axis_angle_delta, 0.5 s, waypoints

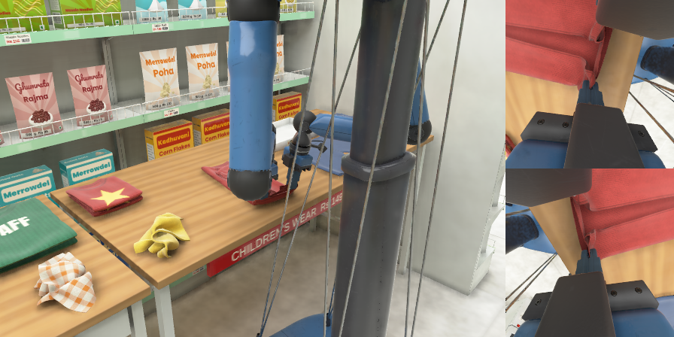R 261 -59 848, 15 9 -98, 99 -2 15, 4. L 263 61 847, 14 -9 -99, -99 -1 -14, 4. Base. Camera -702 770 1454, 75 -53 -40, -58 -82 -1

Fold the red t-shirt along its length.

right position: 3.6 -0.1 4.0; rotation: -0.04 0.77 0.63 1.9; gripper: 0.6
left position: 3.6 -0.1 4.0; rotation: 0.08 1.00 -0.03 1.8; gripper: 0.6
base: 0.0 0.0 0.1
